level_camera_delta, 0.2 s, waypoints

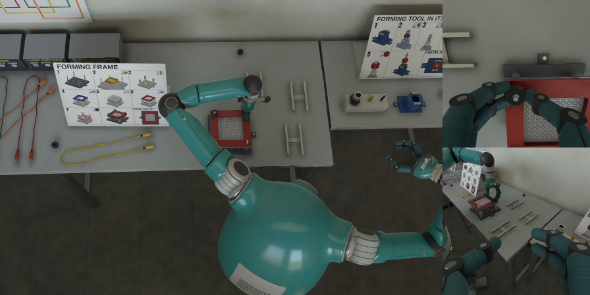R 662 1462 498, -66 45 61, 66 -4 75, 40, tips 0 -29 146, 12 28 146, -12 28 146. L 169 1683 736, -1 100 -1, -3 -1 -100, 17, tips 0 19 145, 12 -16 146, -12 -15 146. Base. Camera 1784, 4 94 33, 100 -4 0

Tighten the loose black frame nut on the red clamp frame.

R500500501500500500499t500500500i500499500m500500500 L502500502501522499485t500473487i500516494m500517492 B500500500
